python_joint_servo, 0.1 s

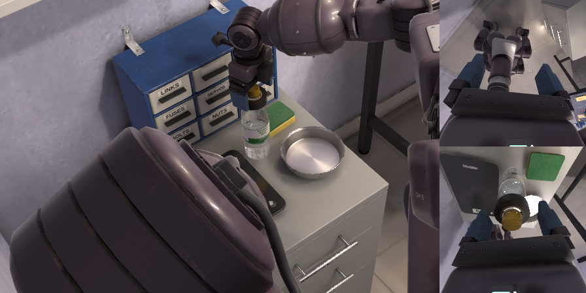R joints 13 74 -12 75 77 -75 17, 490 -676 804, 0 0 -100, -42 -91 0, 84. L joints 157 26 -125 128 133 -30 87, 388 -29 1052, 0 0 -100, 0 -100 0, 94. Torso joints 205. Camera 265 300 1759, 21 -63 -75, -97 -20 -10
right.servo_j([0.231, 1.293, -0.209, 1.301, 1.346, -1.303, 0.294])
right.gripper.move(0.084)
left.servo_j([2.739, 0.454, -2.184, 2.240, 2.329, -0.530, 1.519])
left.gripper.move(0.094)
torso.move(0.205)

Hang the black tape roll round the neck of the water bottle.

right.servo_j([0.190, 1.374, -0.164, 1.379, 1.410, -1.340, 0.331])
left.servo_j([2.736, 0.453, -2.185, 2.239, 2.328, -0.528, 1.518])
